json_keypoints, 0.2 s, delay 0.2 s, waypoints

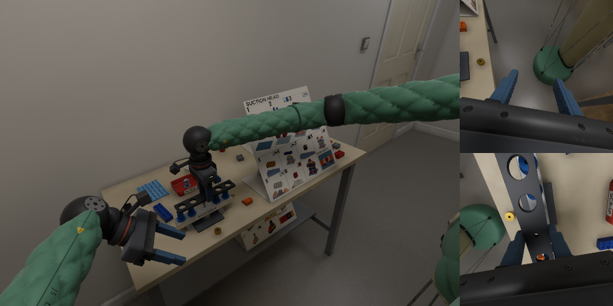R 741 199 122, -1 0 -100, 100 -8 -1, 39. L 559 388 188, -37 -67 -64, -87 49 0, 60. Base. Camera 183 506 660, 68 -52 -52, -63 -77 -6
{"right": {"points": [741.1, 199.3, 242.0, 710.9, 201.1, 122.2, 770.1, 196.6, 121.9]}, "left": {"points": [604.1, 468.7, 265.1, 524.4, 407.8, 188.0, 594.4, 368.7, 188.2]}, "base": [0.0, 0.0, 0.000]}

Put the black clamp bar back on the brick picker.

{"right": {"points": [751.2, 206.8, 231.2, 740.9, 207.4, 111.2, 760.9, 205.9, 111.2]}, "left": {"points": [604.1, 468.7, 265.6, 524.2, 408.0, 188.5, 594.2, 368.8, 188.6]}, "base": [0.0, 0.1, 0.000]}
